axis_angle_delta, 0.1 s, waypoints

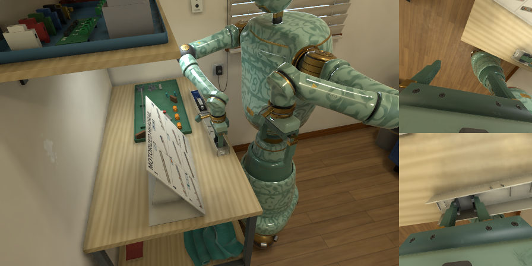R 335 47 24, -2 1 -100, -13 -99 0, 39. L 310 385 247, 0 1 -100, 0 -100 -1, 110. Base. Camera 691 818 735, -26 -75 -61, -93 37 -6

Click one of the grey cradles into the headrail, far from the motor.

right position: 0.0 0.0 -0.2; rotation: 0.16 0.99 0.02 1.0; gripper: 5.3
left position: 0.0 0.1 -0.1; rotation: -0.97 0.21 0.10 0.4
base: 0.0 -0.1 0.0
